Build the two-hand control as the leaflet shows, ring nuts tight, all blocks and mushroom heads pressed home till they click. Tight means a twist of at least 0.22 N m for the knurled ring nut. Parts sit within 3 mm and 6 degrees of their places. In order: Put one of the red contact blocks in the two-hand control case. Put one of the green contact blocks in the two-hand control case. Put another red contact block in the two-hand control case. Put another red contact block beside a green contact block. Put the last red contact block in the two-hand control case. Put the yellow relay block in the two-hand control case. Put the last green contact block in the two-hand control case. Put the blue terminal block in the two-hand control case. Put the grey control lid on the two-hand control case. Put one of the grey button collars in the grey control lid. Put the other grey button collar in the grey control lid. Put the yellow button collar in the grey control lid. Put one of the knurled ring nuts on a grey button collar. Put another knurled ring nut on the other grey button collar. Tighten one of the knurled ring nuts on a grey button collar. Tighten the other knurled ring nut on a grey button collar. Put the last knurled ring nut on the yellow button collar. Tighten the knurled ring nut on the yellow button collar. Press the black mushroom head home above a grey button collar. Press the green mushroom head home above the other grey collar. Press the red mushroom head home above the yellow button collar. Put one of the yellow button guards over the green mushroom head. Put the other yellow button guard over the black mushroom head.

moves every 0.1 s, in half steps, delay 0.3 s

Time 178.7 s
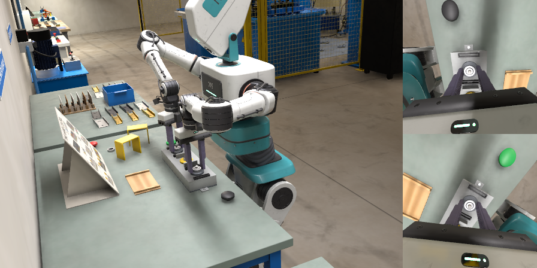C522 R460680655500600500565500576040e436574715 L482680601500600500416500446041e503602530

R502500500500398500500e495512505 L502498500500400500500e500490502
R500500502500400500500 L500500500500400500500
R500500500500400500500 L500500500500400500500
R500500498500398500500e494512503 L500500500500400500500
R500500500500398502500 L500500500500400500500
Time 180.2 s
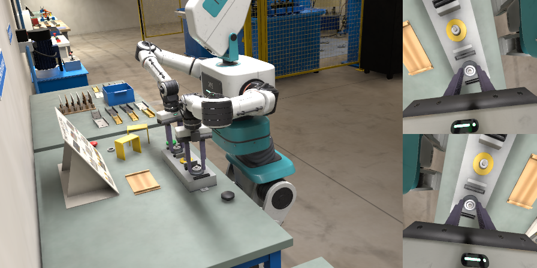C522 R460680655500600500419500441040e431586720 L482680601500600500595500530041e503599530

R500500500500498500500 L500500500
R500500500500500500481 L500500500500502500481
hold
R500500500
hold
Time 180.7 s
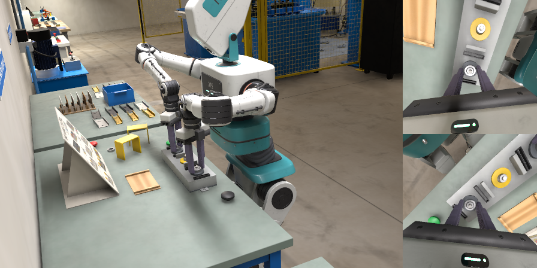C522 R460680655500600500453500412040e430588719 L482680601500600500572500569041e503598531

hold
hold
hold
hold
R500500502500546498500e504490499 L498500500500544500500
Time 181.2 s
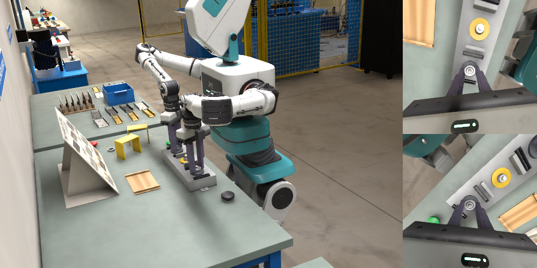C522 R460680655500600500453500412033e430588719 L482679601500600500573500568032e503598531

R500500502500592498500 L498500500500588500500
R500500502500608500500 L498500500500604500500
R500500502502608500500e503488495 L498500500500604500500
R500500500502608500500 L500500500500604500500e500500502
R500500500500608500500 L500500500500604500500
R500500500500608500500e504486497 L500500500500606500500
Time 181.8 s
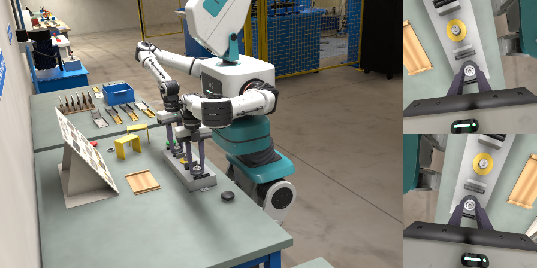C522 R460680655500600499409500458033e431586720 L482680601500600500599500512032e503599530

R500500500500608498500 L500500500500606500500
R498500500500608498500e506486499 L500500500500604500500
R498500500500608500500 L500500500500606500500
R498500500500610500500e507482493 L502500500500608500500e502500502
R498500502500610500500 L502502500500608500500
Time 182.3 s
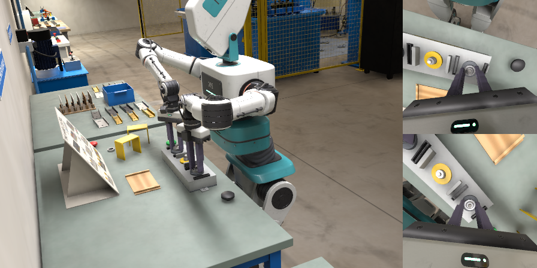C522 R460680655500600500417500556033e432583718 L482680601500600500564500423032e503601530

R500500502500610500500 L502502500500608500500
R498500502502604500500e509482494 L502502498500600500500
R498500502500566500500 L500500498500562500500
L500500498500522500500
L500500498
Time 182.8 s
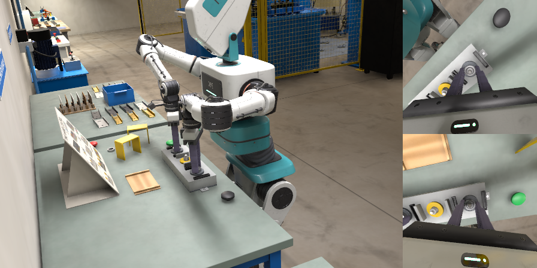C522 R460680655500600500505500600033e434579717 L482680602500600500470500405034e502602530

hold
hold
R498500502502502500511
hold
hold
hold
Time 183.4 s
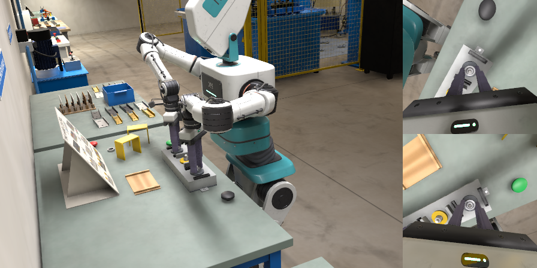C522 R460680655500600499523501597032e435577716 L482680602500600501453501412032e503603530

hold
R500500500
R500484500500500500500 L500500498498518500500
R496456503 L500500498498548500500e498496500
R474446512500490500513 L500500498500552500500
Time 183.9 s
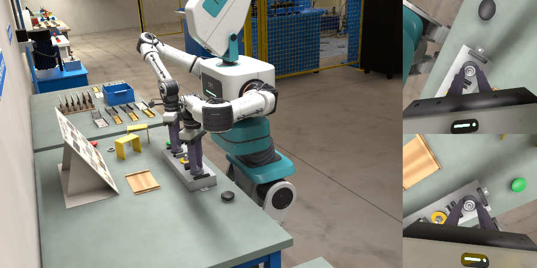C522 R460680655500600500524500597043e435577716 L482680602500600501453501412032e503603530

R440458530500476500500 L500500498500530500500
R420476543500466500500
R411492549500464500500 L498500500498504500500
R409500549502464500500
R409502549502464502500e512528551
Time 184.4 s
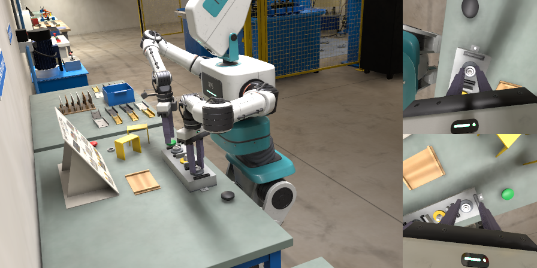C522 R451670660500600499512501599056e438576727 L482680601500600501430501428033e503603530

R409500549500464502500e513524542
R407500550500464502500e512522535
R407502550502464502500
R409502549502464502500
R409502549500464502500
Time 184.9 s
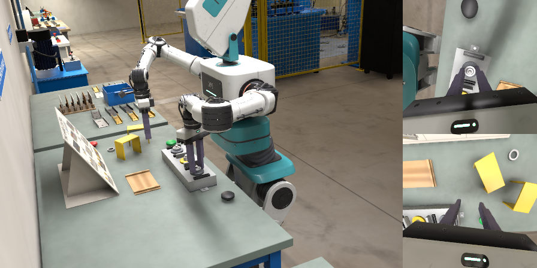C522 R426669673501600499478501598056e441585745 L482680601500600500430500429033e503602530

R409500549500464502500
R408502547500464502500
R408504547502464502500e490506487
R412518547503464504500e485508482
R422540541501464504500
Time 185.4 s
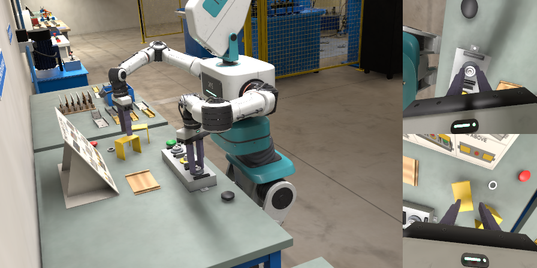C522 R401669687501600499446501584056e442591750 L482680601500600500430500429033e503602530

R442556530500470502500
R468562513500480502500
R486554502500490502500
R496534501
R500516498
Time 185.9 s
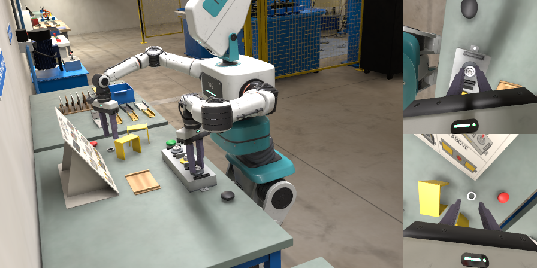C522 R381679698501600500423501564056e438596746 L482680601500600500430500429033e503602530

R502508498500500502500
hold
hold
hold
hold
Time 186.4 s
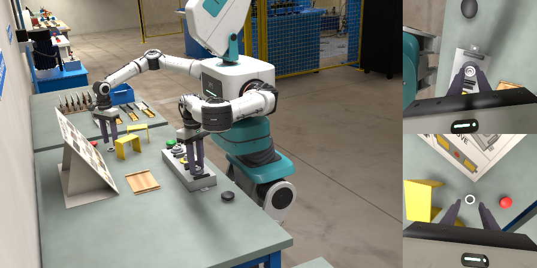C522 R381685698500600500421500562056e436600745 L482680601500600500429500429033e502602530

L498500500500546500500
L498500500500582500500
L500500498500560500500
hold
L500500498500504500500
hold
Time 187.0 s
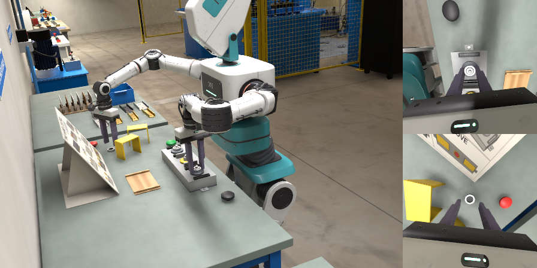C522 R381685698500600500421500562056e436600745 L482680602500600500411500454033e502603530

hold
L500500498500500500511
hold
hold
hold
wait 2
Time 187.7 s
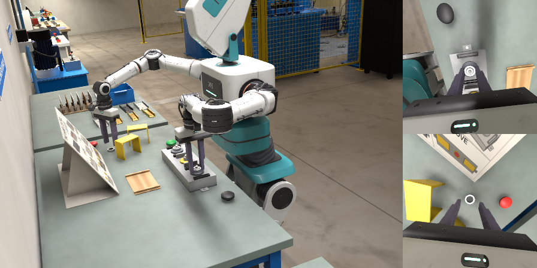C522 R381685698500600500421500562056e436600745 L482680601500600500407500463032e503603530

R500502500 L500496502e500492500
R497514494 L500474500e504478501
R494528491 L504454497500496500500
R494532491e492504485 L510458488498484500500
R497530494500500500466 L517474479496474499527
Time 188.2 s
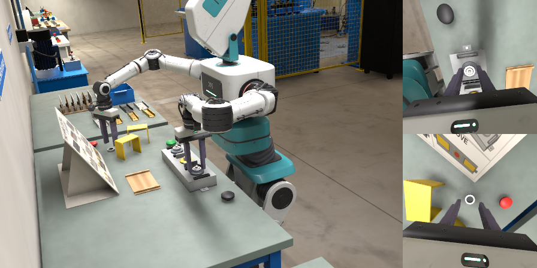C522 R381686697500600500421500562056e436600745 L482679601500600500407500463043e503603530

R500516498 L520486472495468497500
R500506500 L522494470495464495500
L524498472495464495500
L524500472495466495500
L522500470495466495500
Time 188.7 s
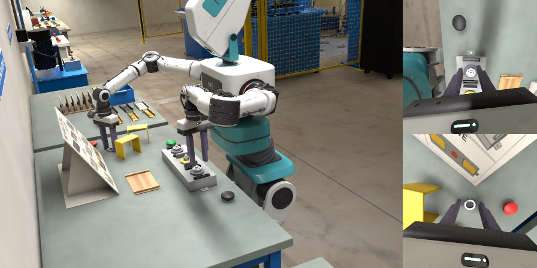C522 R380693696500600500421500562056e434602742 L486670596502600497417500444053e508597527

L520502470495464497500e530498487
L520502470495464497500e531498489
L518502471497466494500e531504489
L518504471497466494500e534506486
L520504472497464494500
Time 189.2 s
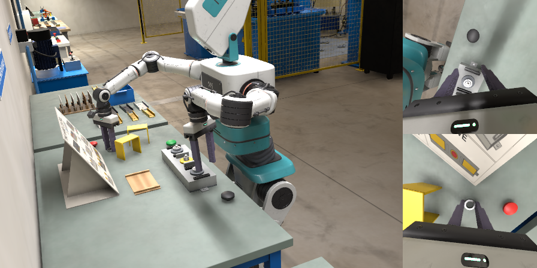C522 R380693696500600500421500562032e434602742 L491670589507600495438500421070e516597523

L522502472497464494500
L522502472497466494500
L524504472497466492500
L524504472499466492500
L524504474499464494500
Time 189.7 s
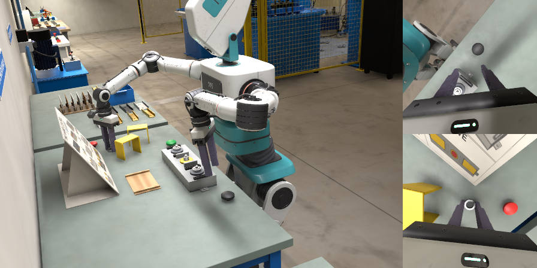C522 R380693696500600500421500562032e434602742 L497671580514599496472500404070e526599520

L526506473499464494500
L528508475499466494500
L527510477499466494500
L525512480501466494500
L523516480501466494500
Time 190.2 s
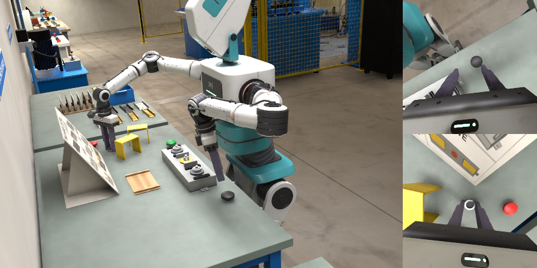C522 R380693696500600500421500562032e434602742 L504673573520598502506500400070e540604517

L518526485501472496500
L509530492500482498500
L503526495500492498500
L500518498
L500510500500500500500
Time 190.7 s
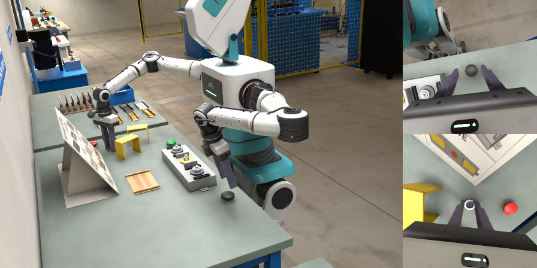C522 R380693696500600500421500562032e434602742 L510678568524597509535501406070e554609517

hold
hold
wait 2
R500466500
R500432500500498500500
R507412495500488500500
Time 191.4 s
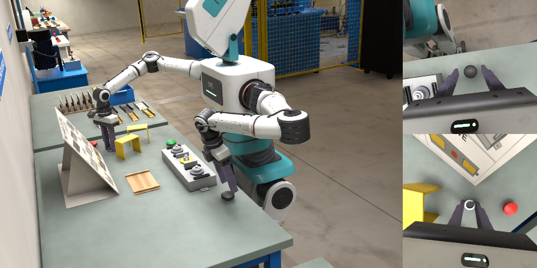C522 R380693696500600500421500562032e434602742 L510681568524597510537500407070e554610517

R520412487500478500500
R540426471500470500500e511468506
R558448456500464498500e511470502
R571472448502464498500
R576490443500464498500
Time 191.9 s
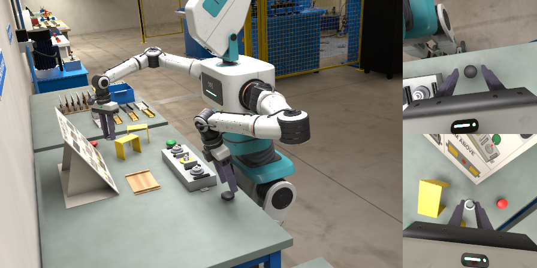C522 R382675695500600500416500555032e437596745 L510681568524597510537500407070e554610517

R578498441500464498500
R580500441500464498500e496488486
R580500441500464500500e493486479
R578500441500464498500e493484479
R578500441498464498500
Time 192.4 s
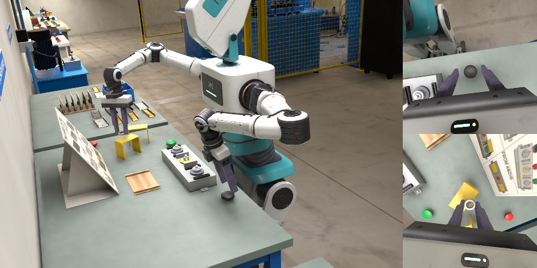C522 R399668682500600500404500526032e439591744 L510681568524597510537500407070e554610517

R578498441498464498500
R580500441500464498500
R580500441500464498500
R578500441500464498500e487482443
R578498443500464498500e490480437
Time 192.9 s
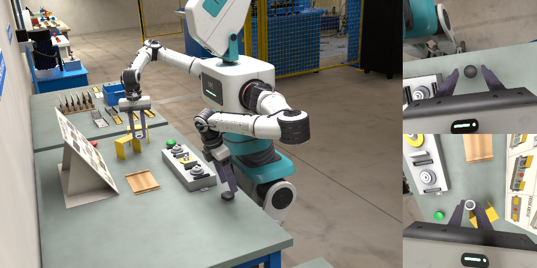C522 R423668664500600500401500488032e436587737 L510681568524597510537500407070e554610517

R578498441498464500500e491484433
R578498441498464500500e492488426
R580500441500464498500e493490422
R580502443500464498500e499492417
R578504443500464498500e504496414
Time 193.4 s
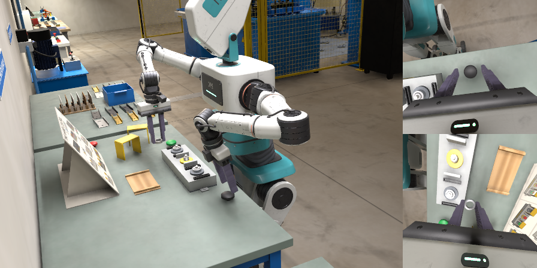C522 R445667648500600500411500454032e433583720 L510681568524597510537500407070e554610517

R572510444500466498500e507502416
R554526457498474498500e505510432
R534538474498482500500
R515534490498490500500
R504522497
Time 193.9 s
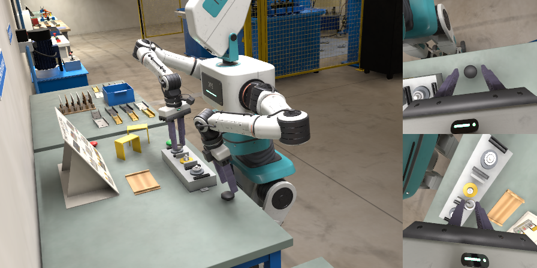C522 R464668633500600501429501429032e433581695 L510681568524597510537500407070e554610517

R500510500
hold
hold
hold
hold
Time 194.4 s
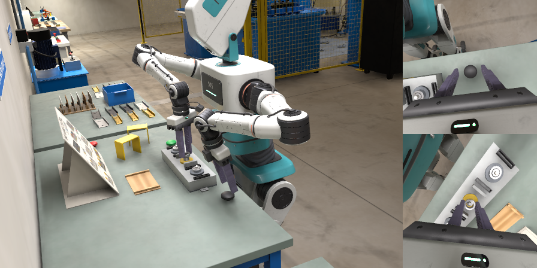C522 R471676628500600500438500421032e433584688 L510681568524597510537500407070e554610517

R500502500
R500504500
R500508500
R500512500
R500514500
R500514500
R500508500
hold
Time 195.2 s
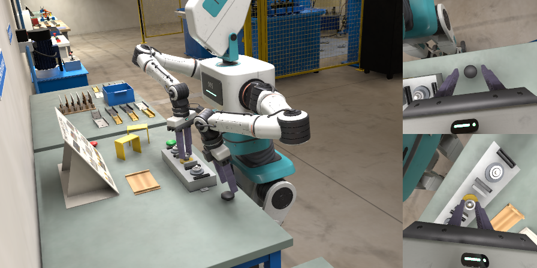C522 R471677628500600500438500421032e433585688 L510681568524597510537500407070e554610517

hold
R500504500500544500500
R500506500500590500500e508484497
R500504500500604500500
R500504500500604500500e511478494
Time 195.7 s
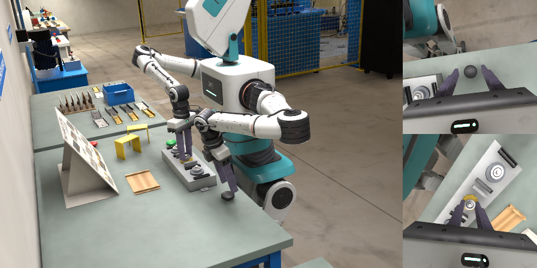C522 R471679628500600500435500424032e433586688 L510681568524597510537500407070e554610517

R500504500500606500500
R500504500500606500500e513476494
R498504500500606500500
R498504500500604500500e517474493
R498504500500606500500
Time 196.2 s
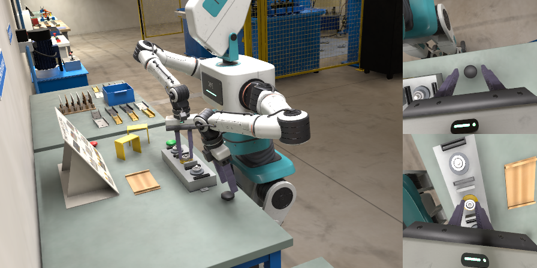C522 R471679628500600500401500512032e435580687 L510681568524597510537500407070e554610517

R498504500500606500500e521472491
R498504500500606500500
R498504500500606500500
R498504500500604500500e528468487
R498506502500604500500
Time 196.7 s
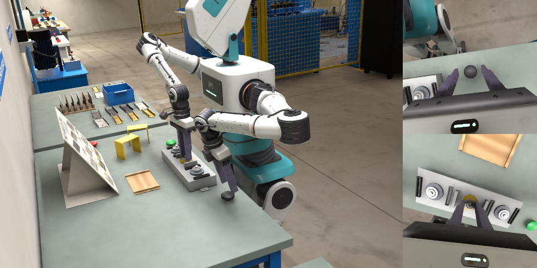C522 R471679628500600500456500590032e440573685 L511681568524597510537500407070e554610517

R498506502500606500500
R498506502502600500510e536470482
R498504502502562500509
R498504502500522502500
hold
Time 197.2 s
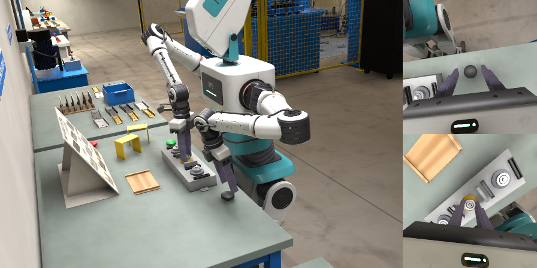C522 R471679628501600500551500586032e447565682 L510681568524597510537500407070e554610517

R500500500
hold
hold
hold
hold
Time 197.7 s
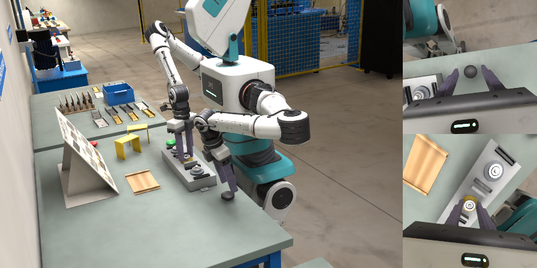C522 R471679628500600500566500575041e451562680 L510681568524597510537500407070e554610517

R500500500500454500500
R500502500500410500500
R500502500500396498500
R500500500500396500500e469532511
R500500500500396500500
R500500500500394500500e477528508
R500500500500394500500
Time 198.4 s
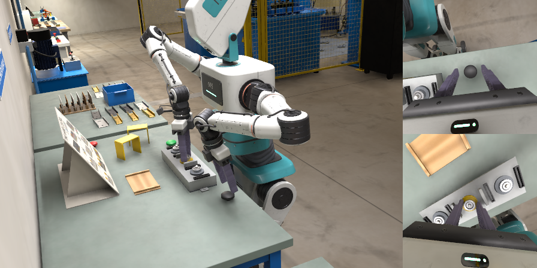C522 R471680628500600500518500598041e445568683 L510681568524597510537500407070e555610517

R500500500500396500500
R500500500500396500500e485528505
R500500500500394500500
R500500500500394500500
R500500500500396500500e488522504
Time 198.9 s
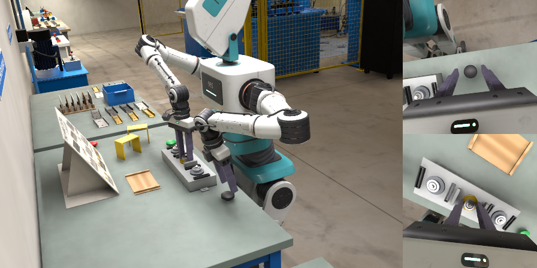C522 R471679628500600500433500574041e438576686 L510681568524597510537500407070e554610517

R500500500500396500500
R500500498500394500500e490520502 L500500500
R498502500500394502500
R500500500500394500500
R500500500500396500500e491520506
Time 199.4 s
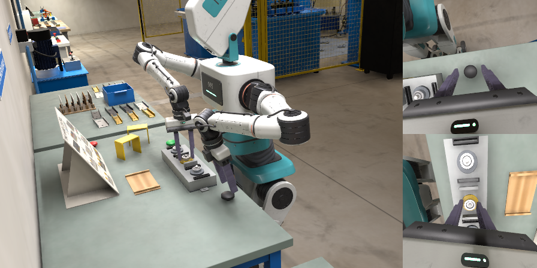C522 R471679628501600500404501473041e434583687 L510681568524597510537500407070e554610517

R500500500498396500500e496512503
R502500500500394500500
R500500500500394500500
R498500500500394500500e494514503
R500500502500396500500
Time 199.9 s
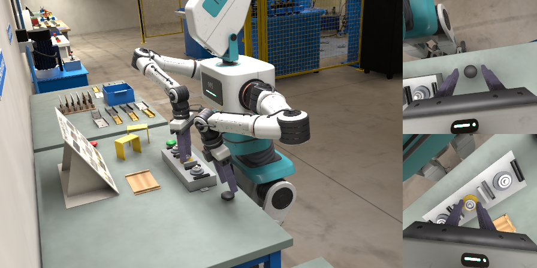C522 R471679628500600500472500404041e432588688 L510681568524597510537500407070e554610517

R500500500500396500500
R500502500500394500500e496516501
R500500500500394500500
R500500500500394498500e497508505
R500500500500396498500
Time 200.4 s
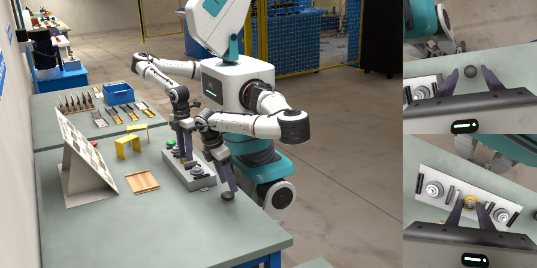C522 R471679628500600500566500425041e430593688 L510681568524597510537500407070e554610517

R500500500500402500500
R500500500500440500500
R500500500500480500500
hold
R500500500500500500481
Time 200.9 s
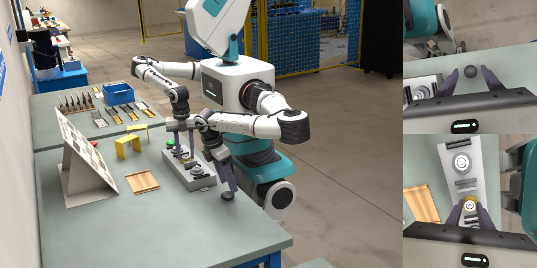C522 R471679629500600500599500515041e429597689 L510681568524597510537500407070e554610517

hold
hold
hold
hold
hold
hold
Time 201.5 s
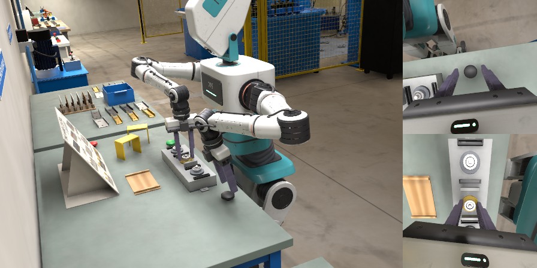C522 R471679629500600500597500524035e429597689 L510681568524597510537500407070e554610517

hold
R500500500500546500500
R500500500500590500500e504486499
R500500500500604500500
R498500500500604502500
R498500500500604502500e504484497
R498500500500604500500
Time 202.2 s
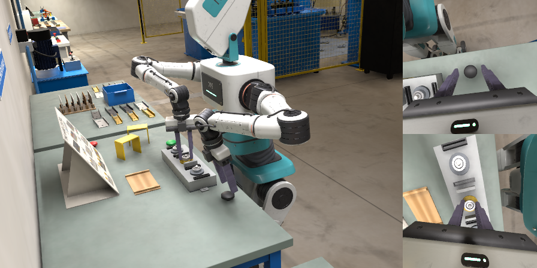C522 R471679629500600500599500490032e429596689 L510681568524597510537500407070e554610517

R498500500500606502500e506482497
R498500500500606502500
R496500501500604500500e508482497
R496500501502604500500
R496500503502606502500
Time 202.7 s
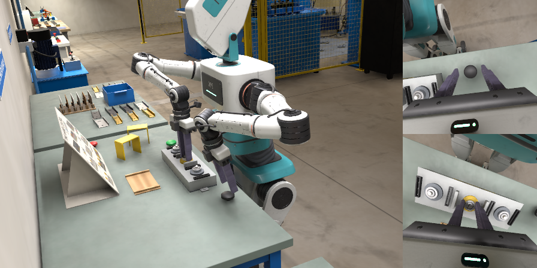C522 R471679628500600500554500416032e430592688 L510681568524597510537500407070e554610517

R496500503502606502500e508478497
R496500503502606500500
R496502503502604502500e509476494
R497502505502604502500
R499502504502606500500
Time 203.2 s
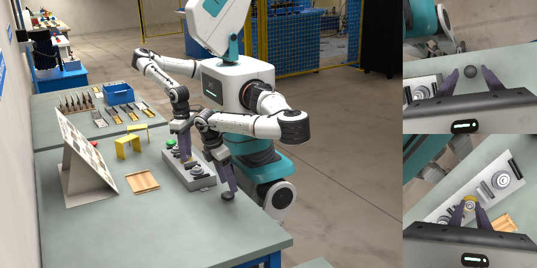C522 R471679628500600500457500409032e432587688 L510681568524597510537500407070e554610517

R499502504502606500500e513476494
R499502504502604500500
R499502504502604500500
R499502504502606500500e515474493
R501502504502606500500
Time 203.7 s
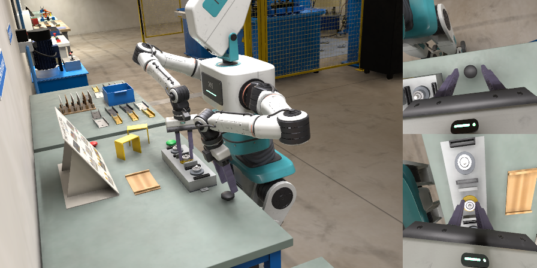C522 R471680628500600499400500498032e435581687 L510681568524597510537500407070e554610517

R501502504502604498500e519472493
R501502504502604498500
R501502504500606500500
R501502504500606500500e525470490
R502502502500604500500
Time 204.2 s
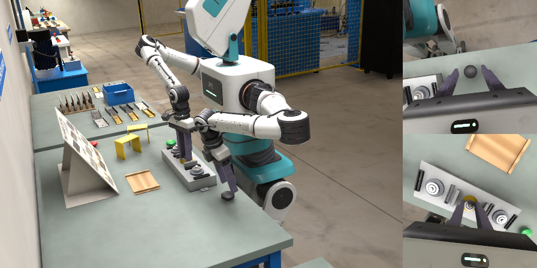C522 R471680628500600500445500583032e439574685 L510681568524597510537500407070e554610517

R502502502500604500500
R502502502500598498510e530470487
R500500502500560500509
R500500500500520500500
hold
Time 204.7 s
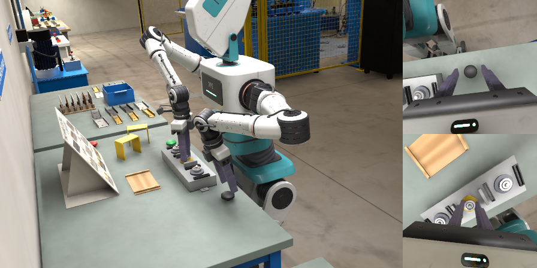C522 R471680628500600500541500591032e446566682 L510681568524597510537500407070e554610517

R500500500
hold
hold
hold
R500500500500456500500
R500500500500410500500
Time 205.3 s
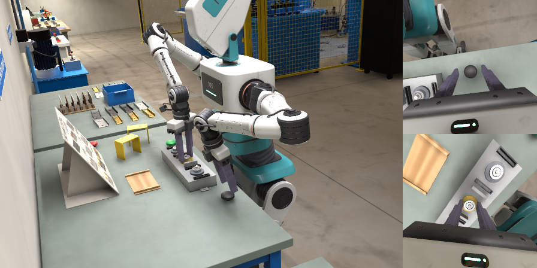C522 R471680629500600500564500577041e449563681 L510681568524597510537500407070e554610517

R500500500500396500500e469532511
R500500500500396500500
R500500500500394500500
R500500500500394500500e481528507
R500500500500396500500
